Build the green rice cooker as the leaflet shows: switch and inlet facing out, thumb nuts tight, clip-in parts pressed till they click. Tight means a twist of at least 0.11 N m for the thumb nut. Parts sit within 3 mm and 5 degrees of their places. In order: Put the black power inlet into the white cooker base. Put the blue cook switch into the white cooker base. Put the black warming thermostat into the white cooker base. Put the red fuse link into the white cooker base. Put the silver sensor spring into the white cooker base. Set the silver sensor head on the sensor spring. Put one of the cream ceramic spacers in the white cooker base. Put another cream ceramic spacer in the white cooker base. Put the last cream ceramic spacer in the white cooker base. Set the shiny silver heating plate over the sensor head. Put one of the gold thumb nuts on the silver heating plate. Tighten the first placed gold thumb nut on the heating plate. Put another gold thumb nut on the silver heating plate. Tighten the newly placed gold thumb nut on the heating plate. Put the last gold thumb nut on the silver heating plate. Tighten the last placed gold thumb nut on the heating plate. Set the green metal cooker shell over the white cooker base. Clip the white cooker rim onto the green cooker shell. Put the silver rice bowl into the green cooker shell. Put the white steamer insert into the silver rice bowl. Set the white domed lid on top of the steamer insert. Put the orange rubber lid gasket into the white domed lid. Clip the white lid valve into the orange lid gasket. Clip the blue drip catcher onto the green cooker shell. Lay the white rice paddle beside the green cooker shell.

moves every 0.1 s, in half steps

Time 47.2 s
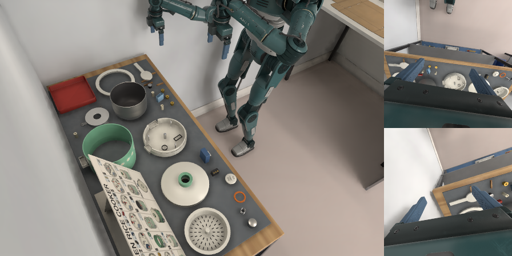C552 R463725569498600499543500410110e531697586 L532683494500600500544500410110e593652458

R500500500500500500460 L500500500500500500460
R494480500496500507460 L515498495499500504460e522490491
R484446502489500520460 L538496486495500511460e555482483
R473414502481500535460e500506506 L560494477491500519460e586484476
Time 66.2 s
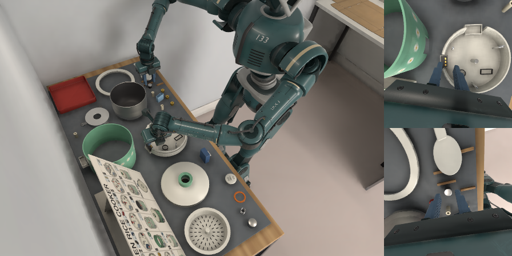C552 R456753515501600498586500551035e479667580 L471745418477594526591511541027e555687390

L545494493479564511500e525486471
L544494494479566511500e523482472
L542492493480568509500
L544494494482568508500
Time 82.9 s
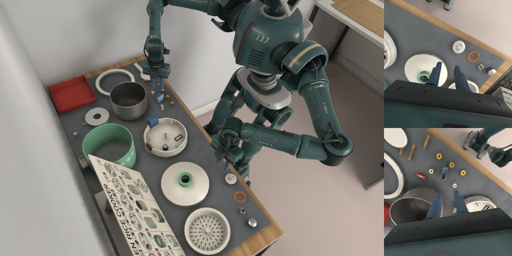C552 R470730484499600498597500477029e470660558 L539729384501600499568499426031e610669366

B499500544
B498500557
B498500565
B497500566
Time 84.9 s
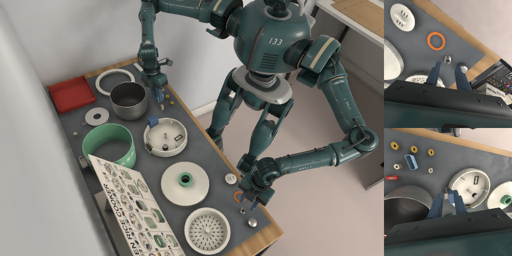C552 R471728466513597481573478435026e461662548 L560748351488598485577500436035e639677378

R472494545496566475500 L489536482494504503500
R472492545498564473500
R470492543499564472500
R470494543499564469500
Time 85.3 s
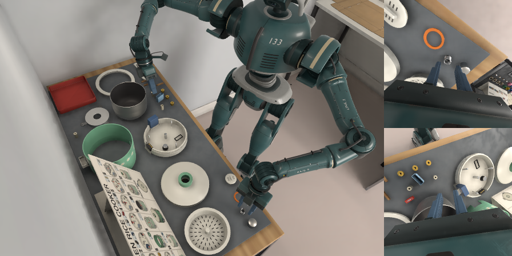C552 R466726475521594472530466411026e467663562 L559751350487598484576499435035e637678378

R469496545502564466500
R470498546503562465500
R470500546506560464500
R470504546507560463500
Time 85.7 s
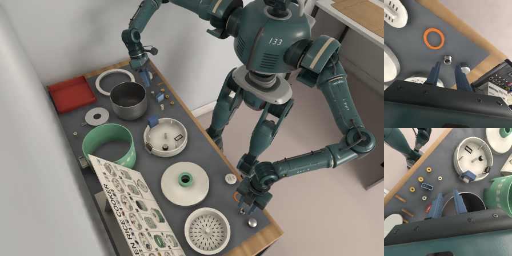C552 R459726485529588462480467408026e473662572 L559751350487598484576499435035e637678378

R470506546507558460500
R470506546509556459500
R470506546510554460500
R472512542510552460500
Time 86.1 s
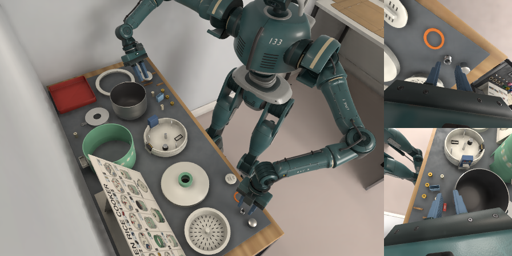C552 R453727494537580454437485424026e477662577 L559751350487598484576499435035e637678378

R476530535509542464500
R480552528508532471500
R489578515505518483500
R496592507
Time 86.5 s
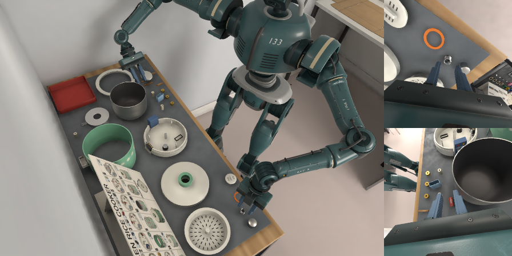C552 R450740499542575449422501438026e475663575 L559751350487598484576499435035e637678378

R499584501
R500566500
R500536500
R501514501
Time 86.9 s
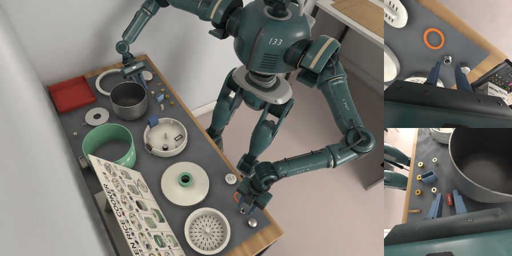C552 R450751499542575449422501437026e471666569 L559751350487598484576499435035e637678378

hold
hold
R500508503
R500518503500498500500
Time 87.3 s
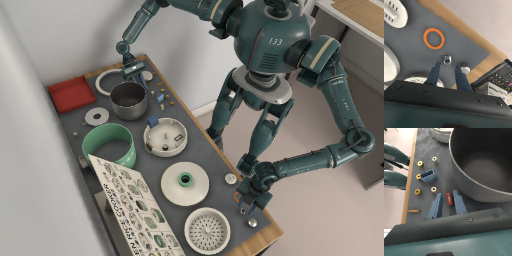C552 R450752500541576449422501437026e471666569 L559751350487598484576499435035e637678378

R501528501
R500530500
R500520500
hold
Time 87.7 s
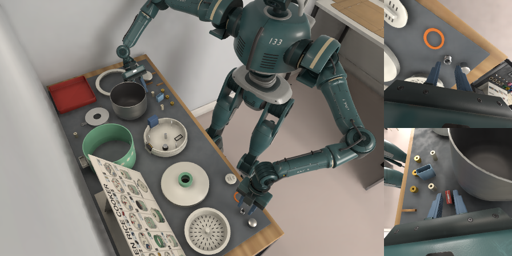C552 R450757500542575450423501437026e470668567 L559751350487598484576499435035e637678378

R500500500
hold
R500500500500500500474
hold
hold
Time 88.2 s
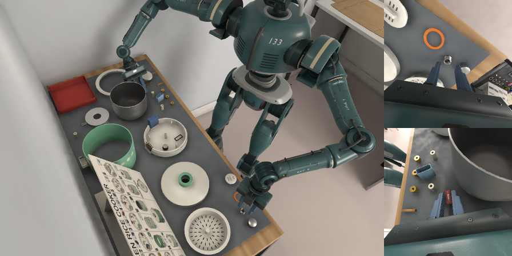C552 R450757500542576450423501437014e470668567 L559751350487598484576499435035e637678378

hold
hold
hold
R500496500
R501478499
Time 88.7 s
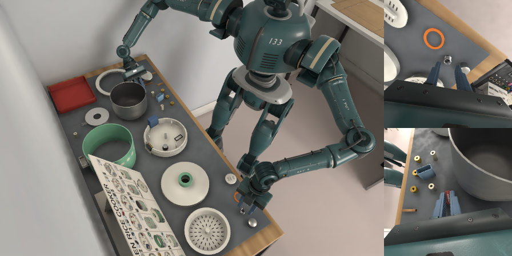C552 R450757500542576450423501437011e470668567 L559751350487598484576499435035e637678378

R506456497501498501500
R518434492503492506500
R535422486504484507500
R559422475506472511500
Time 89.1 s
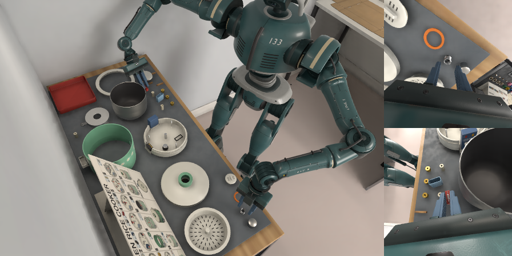C552 R455743497542579455428499431011e474664573 L559751350487598484576499435035e637678378

R577434465506460514500
R588462453508452515500
R590490445509446517500
R588506435509442514500
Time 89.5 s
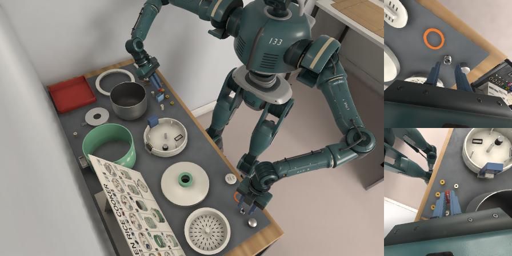C552 R473736487545586476457497410011e472664570 L559751350487598484576499435035e637678378

R581508431509440508500e447520401
R571508427507442504500e449520384
R562508422507442501500e456518368
R555508418507442498500
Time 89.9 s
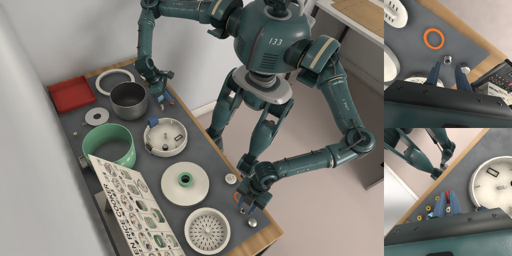C552 R488738471548588501498502400011e462668547 L559751350487598484576499435035e637678378

R547508412507440496500
R536508405507442490500
R531508400508442486500
R525510397507444484500
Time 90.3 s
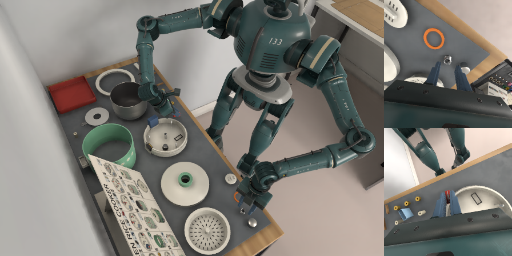C552 R495740452549583527540506409011e460674514 L559751350487598484576499435035e637678378

R518516399505448483500
R510530411504458481500
R505540431504468484500
R502544460501482490500
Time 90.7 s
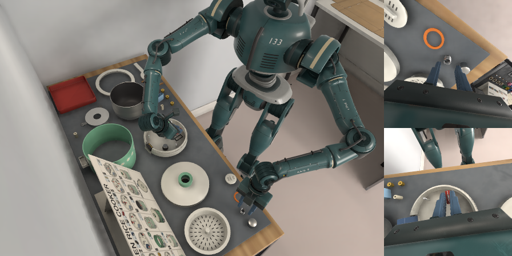C552 R497746435549575543565502424011e474681484 L559751350487598484576499435035e637678378

R499542483500492497500
R497528497
R499512499
hold
